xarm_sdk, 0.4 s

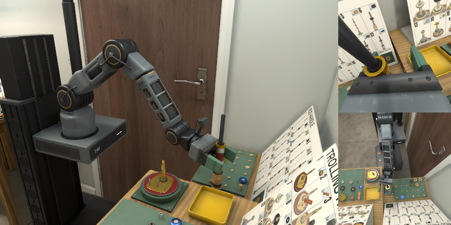R 701 -105 167, 92 -35 -19, -35 -94 0, 71. Base. Camera 758 -745 567, -33 87 -37, 93 36 1
arm.set_servo_cartesian([700.9, -105.3, 166.6, -179.0, -79.2, -21.7])
arm.set_gripper_position(644)
base.move(0.0, 0.0, 0.0)

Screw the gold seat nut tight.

arm.set_servo_cartesian([716.5, -113.2, 166.1, -180.6, -76.9, -23.1])
arm.set_gripper_position(318)
base.move(0.2, 0.0, 0.0)
